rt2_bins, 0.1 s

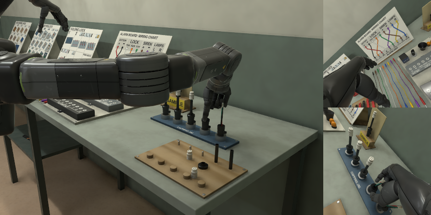R 586 -375 873, -14 12 -98, 85 53 -6, 18, tips 15 24 124, 15 70 126, 7 43 74, -10 40 66, -21 40 59. L 439 361 1104, 0 0 -100, -100 0 0, 96, tips 15 12 123, 21 -106 124, 4 -106 125, -13 -107 122, -28 -104 102. Base. Camera -113 -926 1197, 64 70 -32, 74 -68 0

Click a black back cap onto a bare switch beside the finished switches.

0 128 128 128 128 128 128 208 128 128 128 128 128 128 128 128 128 128 128 128 128 128 128 128 128 128 128 128 128 0 128 128 128 128 128 128 128 128 128 128 128 128 128 128 128 128 128 128
